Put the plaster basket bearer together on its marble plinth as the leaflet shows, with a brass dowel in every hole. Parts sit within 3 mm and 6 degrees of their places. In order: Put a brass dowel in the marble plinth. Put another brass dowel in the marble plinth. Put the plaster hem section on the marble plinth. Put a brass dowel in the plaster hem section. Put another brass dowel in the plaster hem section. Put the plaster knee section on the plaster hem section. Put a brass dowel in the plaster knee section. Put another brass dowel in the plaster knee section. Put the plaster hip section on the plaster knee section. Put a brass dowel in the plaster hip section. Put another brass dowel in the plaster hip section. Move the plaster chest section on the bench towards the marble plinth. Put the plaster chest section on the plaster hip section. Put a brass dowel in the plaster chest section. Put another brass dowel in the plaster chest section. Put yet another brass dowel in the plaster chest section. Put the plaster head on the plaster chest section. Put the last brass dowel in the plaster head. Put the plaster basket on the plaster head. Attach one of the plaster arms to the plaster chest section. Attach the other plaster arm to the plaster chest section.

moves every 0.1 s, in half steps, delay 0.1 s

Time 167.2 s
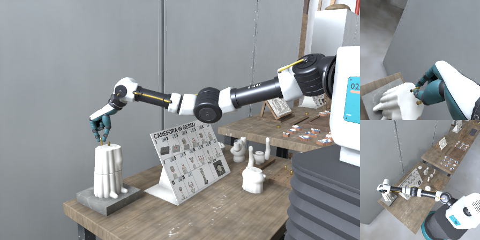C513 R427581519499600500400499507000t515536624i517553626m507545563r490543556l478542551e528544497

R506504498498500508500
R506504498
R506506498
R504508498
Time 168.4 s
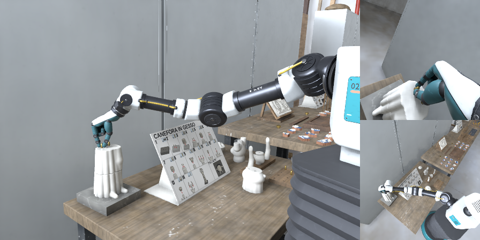C513 R427587520493600498401493507000t515536624i517553626m507545563r490543556l478542551e532548500

hold
hold
hold
hold
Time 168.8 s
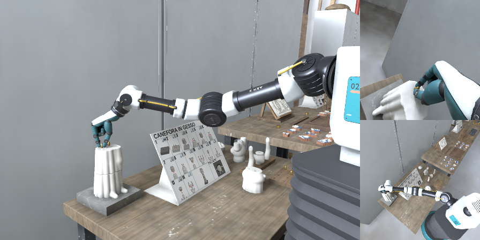C513 R427587520493600497400494507000t515536624i517553626m507545563r490543556l478542551e532548500

R504494498t501506498i501493498
Rt500502500i500498500
R504492498t500498500i500501500
R504488498t500496500i500504500
R506470498t500494499i499509499m500500501r500499501l500500501
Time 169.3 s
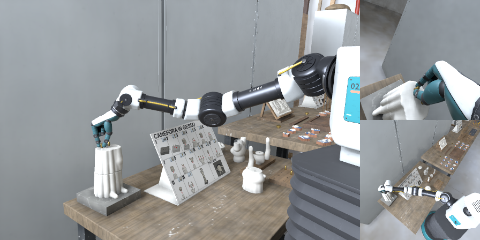C513 R427587519493600497400494507000t515534625i516554626m507545563r490543556l478542551e532548500

R506452496t500490500i498517499m500499505r500498504l500499504
R509450487500494500500t500493500m500500506r500499503l500499503
R512462469500488498500t500498500i499507499m500497506r500499506l501498505
R520482441500476498500t500502500i500499500m500499504l500500503
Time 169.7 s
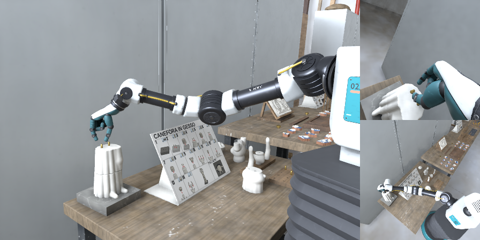C513 R427581519493600498400493507013t515527624i515564625m507544566r490542558l478541553e532546501

R527498417500466496500m500499504r500500504l500500503
R542508398500458494500r500500502l500500502
R553512385500452494500r500500502
R565512384500450496500m499501502l501500501
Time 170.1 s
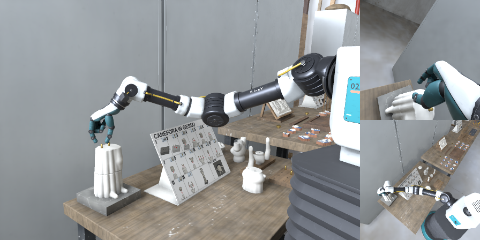C513 R432579503497600497401496484013t515527624i515566625m507543572r490541564l478540557e536549504

R571512384500450498500r500500502l501500501
R579510389500450498500r500499501
R583508391498452498500r500499501
R587506395498452500500l500499501
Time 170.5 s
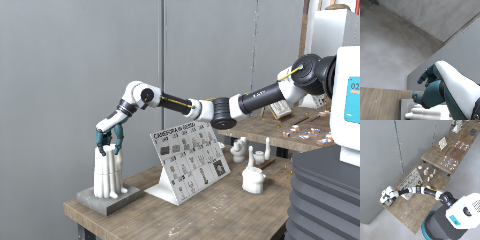C513 R446582480499600498413498451013t515527624i515566625m506544574r490541566l478540559e543554510

R590508397496452500500
R594508400496454500500
R596508406496456502500
R596508412496456504500
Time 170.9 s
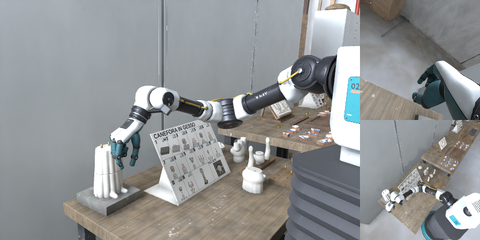C513 R464584459500600497434498425013t515527624i515566625m506544574r490540566l478539560e548555515

R593506419496458504500
R580502433496466504500
R561500452496474502500
R534500474
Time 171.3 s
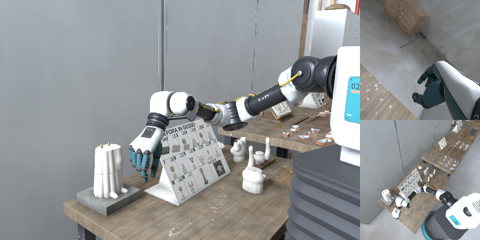C513 R481586444498600495455495411013t515527624i515566625m506544574r490540566l478539560e553557517

R513498489
R502498496500500500500
hold
hold
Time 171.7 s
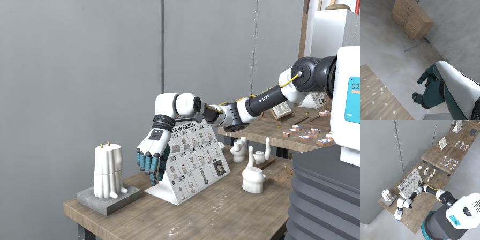C513 R487586440498600493463493407013t515527624i515566625m506544574r490540566l478539560e553558517

Rt500498500i500504500m500500501
Rt500484502i499520500m500503510r500500506l501500501
Rt499465499i499537496m498527535r499508526l501499514
Rt499450490i503549488m497564539r496545547l497521541
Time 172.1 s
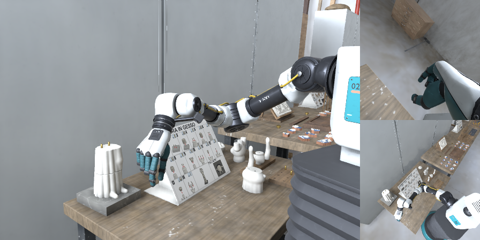C513 R487586440498600493463493407028t515519626i515578626m506545580r490540570l479539561e553558517

Rt500453482i503543483m498579522r495578536l490561540
Ri503526486m499558501r498580512l490585507
R502496498t500487489i504513491m501525493r502550491l493565485
Rt501495495m501511495r503519491l499527484
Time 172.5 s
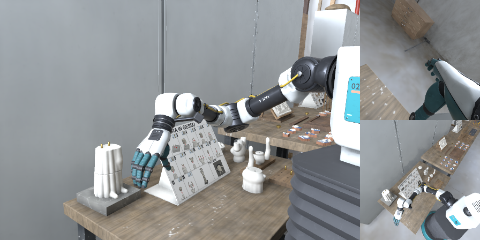C513 R487586440498600493463493407096t514468611i517625611m503620613r485610614l470594605e553559517

Rm501506497r502507496l501506494
Rr501503498l501503496 B499499497
B494497489
B487493477
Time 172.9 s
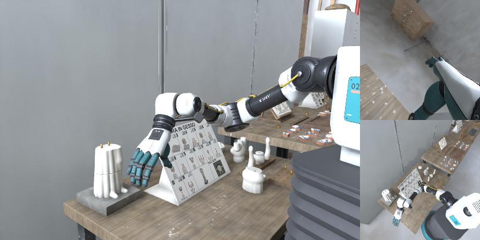C513 R487586441498600494462493408096t515463607i521630607m504630608r488631605l470624585e554558517

B481489465
B475486454
B469484445
B465483438
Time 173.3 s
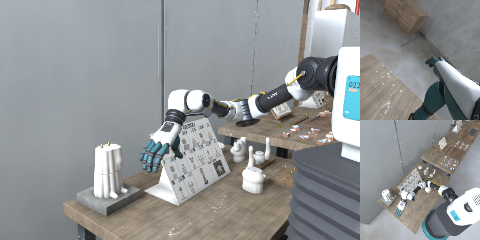C513 R495586467497600494451493413096t515463607i521630607m504630608r488631604l469625583e568557533

B462481431
B459480426
B458479425
B457479423
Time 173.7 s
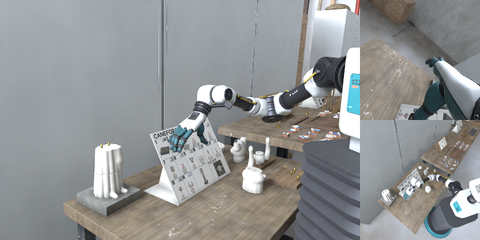C513 R514586503496600494436493423096t515463607i521630607m504630608r488631604l469625583e601558557

B458480425
B462481431
B464482435
B469484443
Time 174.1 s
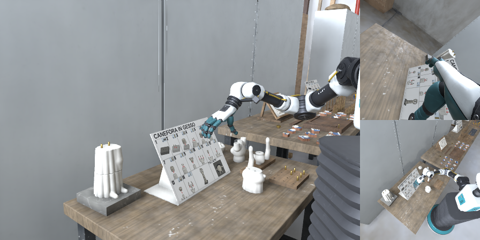C513 R551586547495600495419493442096t515463607i521630607m504630608r488631604l469625583e643558575

B474486452
B480489462
B486492474
B492496486
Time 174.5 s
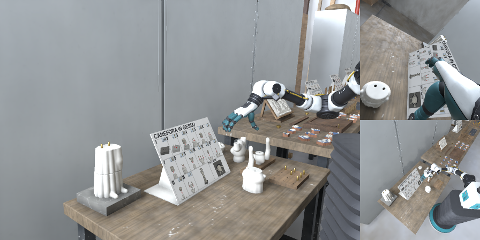C513 R574586566494600496412493453096t515463607i521630607m504630608r488631604l469625583e672558582

hold
hold
hold
hold
